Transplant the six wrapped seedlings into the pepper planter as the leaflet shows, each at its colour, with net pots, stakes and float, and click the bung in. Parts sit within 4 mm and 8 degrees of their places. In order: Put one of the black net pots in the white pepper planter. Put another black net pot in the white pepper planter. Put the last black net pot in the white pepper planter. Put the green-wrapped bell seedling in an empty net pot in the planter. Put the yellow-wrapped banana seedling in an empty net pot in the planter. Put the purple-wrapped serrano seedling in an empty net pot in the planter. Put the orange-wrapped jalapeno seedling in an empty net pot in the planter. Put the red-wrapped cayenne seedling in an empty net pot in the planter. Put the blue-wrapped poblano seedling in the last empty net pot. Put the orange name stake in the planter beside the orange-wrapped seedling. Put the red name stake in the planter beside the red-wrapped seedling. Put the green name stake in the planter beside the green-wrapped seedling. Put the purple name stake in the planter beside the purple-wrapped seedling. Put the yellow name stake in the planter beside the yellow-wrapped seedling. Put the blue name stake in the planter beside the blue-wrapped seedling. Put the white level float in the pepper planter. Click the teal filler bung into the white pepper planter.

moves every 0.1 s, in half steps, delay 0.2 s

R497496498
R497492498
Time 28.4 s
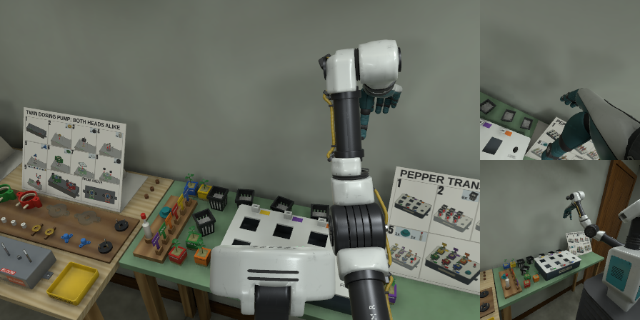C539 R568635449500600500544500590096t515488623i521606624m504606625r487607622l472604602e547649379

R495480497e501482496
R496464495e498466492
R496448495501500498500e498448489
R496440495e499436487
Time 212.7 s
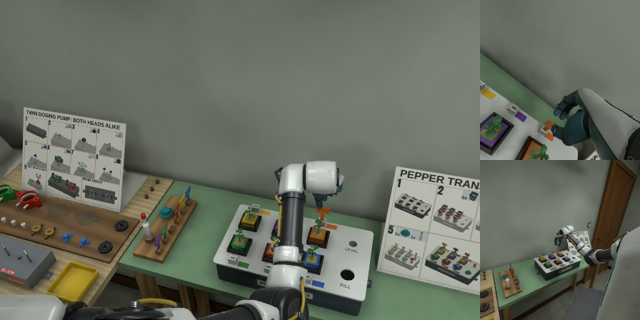C539 R542701455505600506525493597016t515532624i524562625m506562625r490540565l478539559e508685360

R390478521502456497500
R388484522502456497500
R391488520502456497500
R391490520502456494500
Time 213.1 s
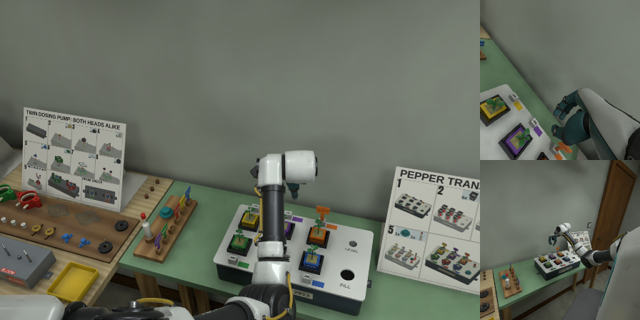C539 R523697460507599509497491600016t515532624i524562625m506562625r490540566l478539559e501687364

R391492520502456494500
R389494520502456494500
R390496521502458497500
R390496521502458497500
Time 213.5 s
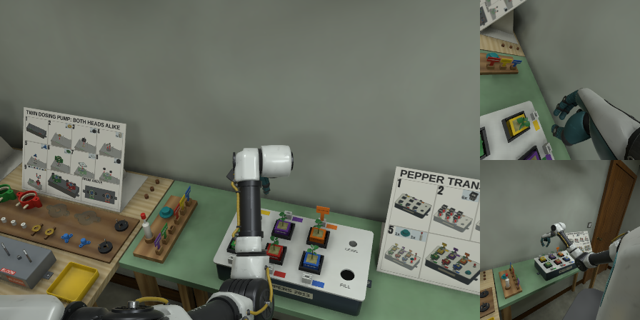C539 R502696464508599512468491594016t515532624i524562625m506562625r490540566l478539559e490690370

R390498521502456497500
R391500520502456494500
R391504520502456494500
R391510520502458494500
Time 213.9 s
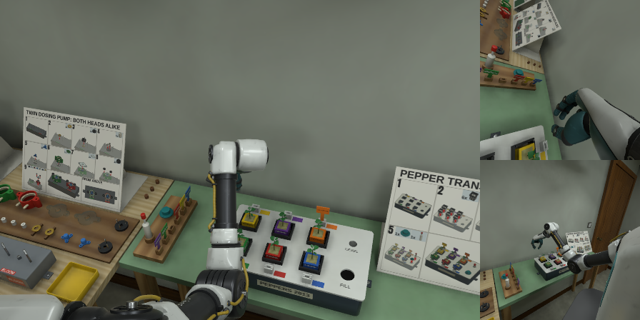C539 R482696468507599515442491581016t515532624i524562625m506562625r490540566l478539559e477689377

R391514520502458497500
R391520520502456497500
R394530519503456495500
R400540518503458495500
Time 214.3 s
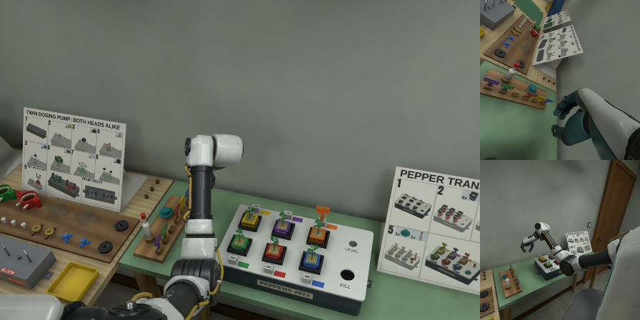C539 R461699473505598518421493561016t515532624i524562625m506562625r490540566l478539559e464687382

R414552515502462497500
R435558512502470497500
R460556507502478497500
R477546502501486498500
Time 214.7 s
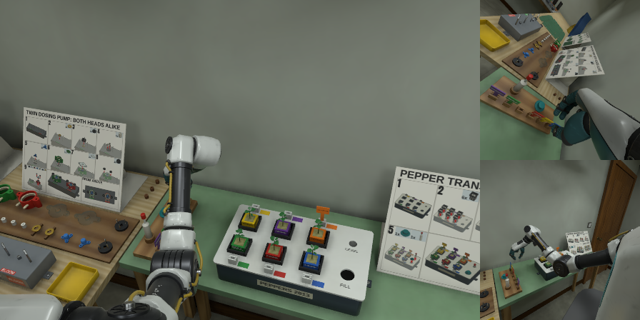C539 R446707476503598520409494541016t515532624i524562625m506562625r490540566l478539559e456684384

R491528499501492498500
R495516497500496500500
hold
hold
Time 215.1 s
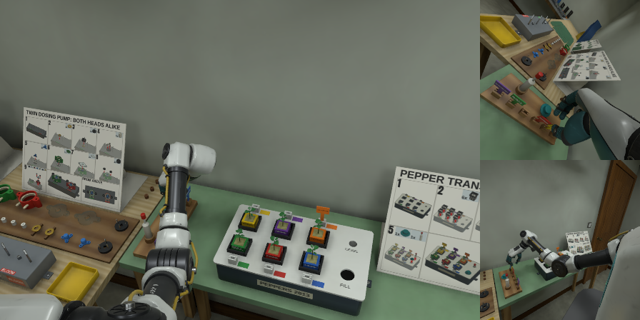C539 R442716477503598521406496533016t515532624i524562625m506562625r490540566l478539559e453683385

hold
R494514498
R488530500
R486544500
R488540500
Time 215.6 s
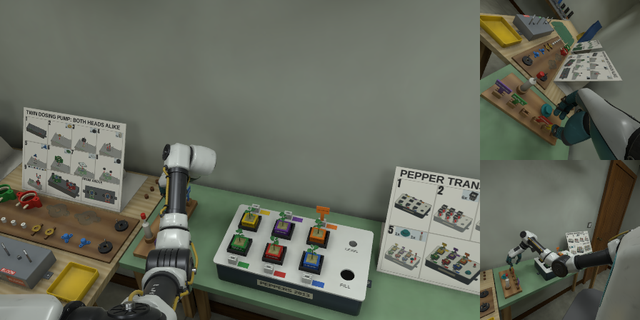C539 R441718477503598521406495533016t515532624i524562625m506562625r490540566l478539559e453684385

R491536499
R495526497
R497516498
R498508499
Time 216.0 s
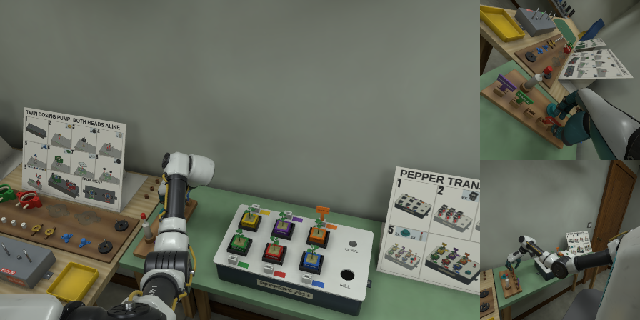C539 R440727477503598521406496533016t515532624i524562625m506562625r490540566l478539559e452685384

hold
hold
hold
Rt500505500i500495500m500495500
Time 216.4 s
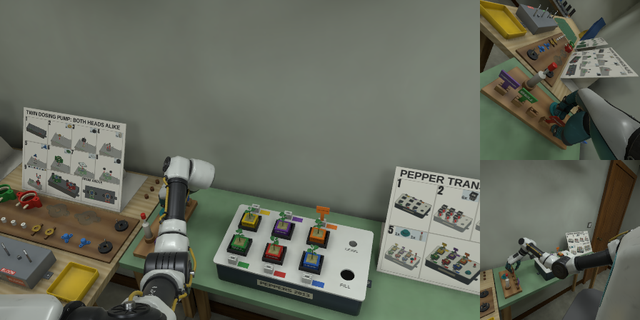C539 R440729477503598521406495533016t515532624i524562625m506562625r490540566l478539559e452685384

hold
Ri500494500m500495500
Rt500504500i500494500m500495500
Rt500504500i500494500m500495500
Rt500504500i500494500m500495500
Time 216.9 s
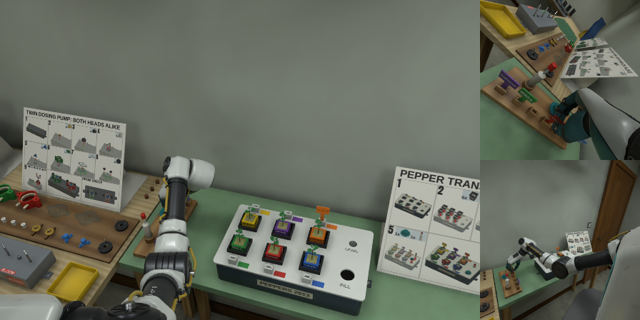C539 R440729477503598521406495533004t515537624i524556626m506556625r490540566l478539559e452685384

Rt500504500i500499499m500496499
Rt501504499i499496499m500498499
Rt501509496i498494497m499496497r500500498l501500498
Rt502514494i498493496m499494496r500500497
